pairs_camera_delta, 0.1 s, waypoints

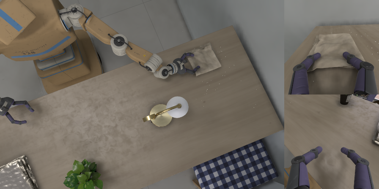R -593 110 1097, 62 47 63, -51 85 -14, 50, tips 0 -33 146, 0 33 146. L 304 -191 1223, 86 -31 41, 40 90 -15, 60, tips 0 39 146, 0 -38 147. Camera 1937, 0 -17 -99

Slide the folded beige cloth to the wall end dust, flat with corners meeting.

R: position x=+1 y=+0 z=+0 rotation rx=-0.2 ry=+0.1 rz=-0.3 grip=-1 thumb thumb_x=+0 thumb_y=+0 thumb_z=+0 index index_x=+0 index_y=+0 index_z=+0 | L: position x=+0 y=+0 z=+3 rotation rx=+0.2 ry=-0.2 rz=+0.1 grip=-1 thumb thumb_x=+0 thumb_y=-1 thumb_z=+0 index index_x=+0 index_y=-1 index_z=+0
